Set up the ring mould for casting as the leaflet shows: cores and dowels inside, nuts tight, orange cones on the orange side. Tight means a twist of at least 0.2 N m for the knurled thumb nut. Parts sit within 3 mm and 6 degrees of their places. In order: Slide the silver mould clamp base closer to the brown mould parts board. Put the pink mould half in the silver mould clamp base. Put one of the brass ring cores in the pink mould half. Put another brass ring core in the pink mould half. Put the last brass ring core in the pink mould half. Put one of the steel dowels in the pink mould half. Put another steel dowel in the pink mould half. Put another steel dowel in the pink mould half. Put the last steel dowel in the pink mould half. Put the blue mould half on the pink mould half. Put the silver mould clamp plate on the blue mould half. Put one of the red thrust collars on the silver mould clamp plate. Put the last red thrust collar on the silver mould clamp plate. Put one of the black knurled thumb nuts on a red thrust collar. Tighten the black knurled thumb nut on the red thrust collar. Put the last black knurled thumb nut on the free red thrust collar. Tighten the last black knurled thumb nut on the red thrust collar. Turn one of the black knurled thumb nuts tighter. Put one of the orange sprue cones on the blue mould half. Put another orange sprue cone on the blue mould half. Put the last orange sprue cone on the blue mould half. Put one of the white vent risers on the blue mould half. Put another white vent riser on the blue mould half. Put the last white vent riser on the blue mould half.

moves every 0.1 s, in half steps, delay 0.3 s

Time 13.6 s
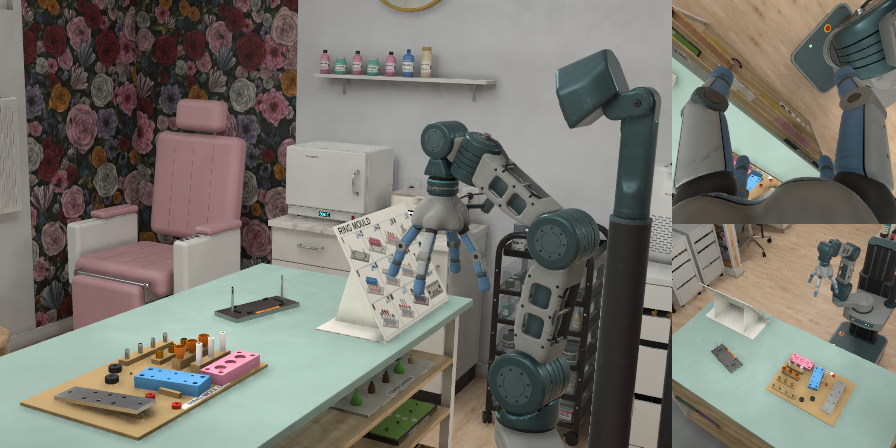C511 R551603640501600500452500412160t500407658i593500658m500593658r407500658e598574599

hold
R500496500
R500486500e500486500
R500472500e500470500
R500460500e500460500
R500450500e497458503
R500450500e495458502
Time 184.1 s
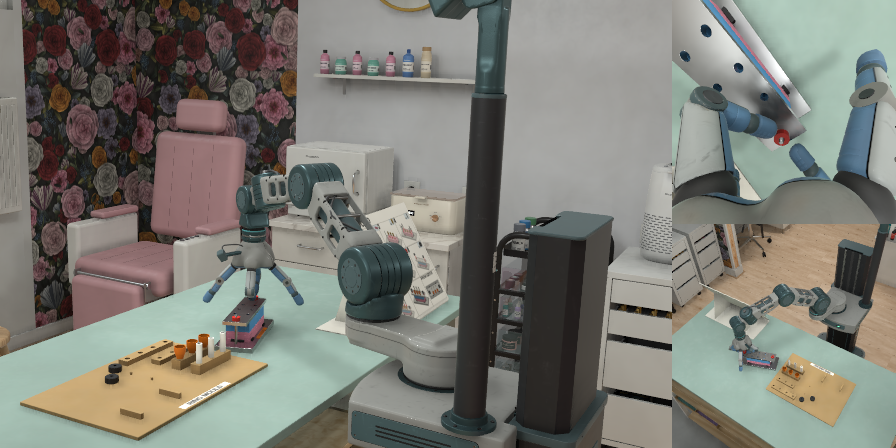C511 R452653753499600500502500600028t500476628i616500645m500523627r384500644e490569694

hold
Rr499500499
hold
R500498500
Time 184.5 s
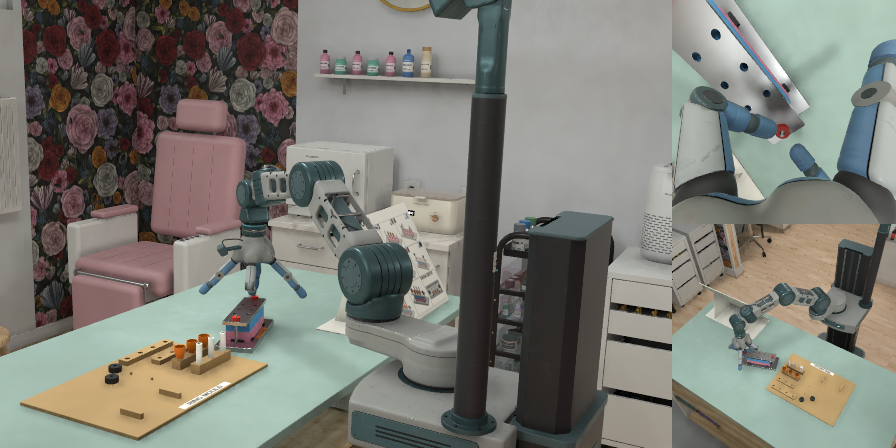C511 R452649753499600500502500600028t500476628i624500638m500523627r377500639e491568694

R499488502
R499478502
R499476502
R500480500
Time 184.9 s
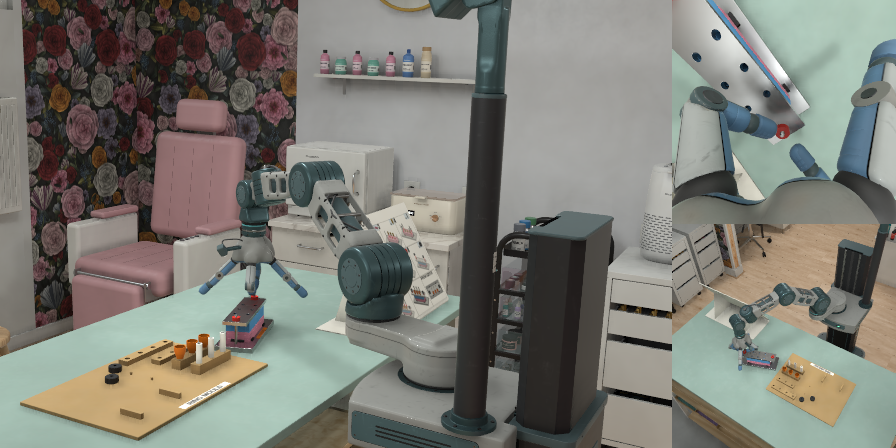C511 R452649753499600500502500600028t500476628i624500638m500523627r376500638e491568694

hold
R500496500
hold
hold
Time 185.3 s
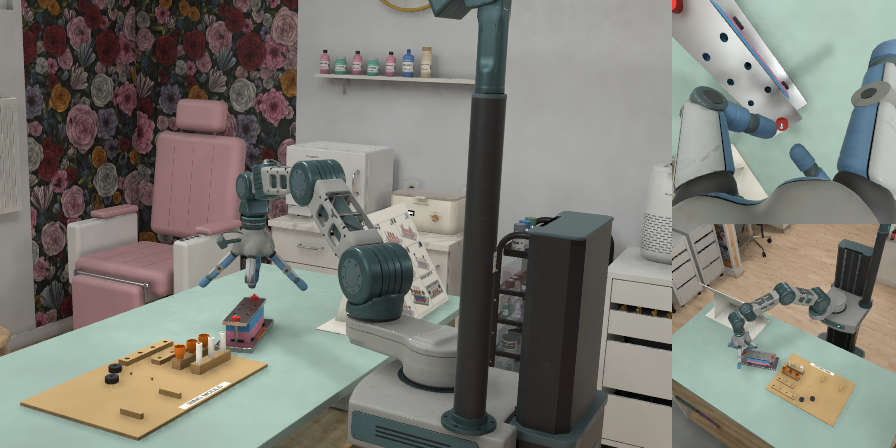C511 R452645753499600500502500600028t500476628i624500638m500523627r376500638e491567694

Rt500498504i499500501m500503504r501500501
Rt500485519i492500507m500516519r508500507
Rt500464530i481500514m500542531r519500514
Rt500443524i474500516m500557525r526500516
Rt500451510i477500512m500550512r523500512
Rr514500507
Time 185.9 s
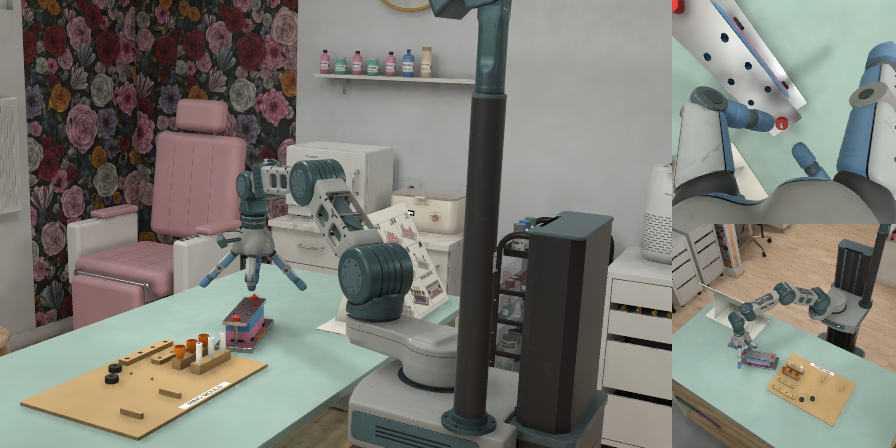C511 R452644753499600500502500600046t500467641i620500642m500532640r380500642e491567694

Rt500487498i494500503m500517498
hold
Rt500497499
R496492494t500511499i487500500m500489499r512500500
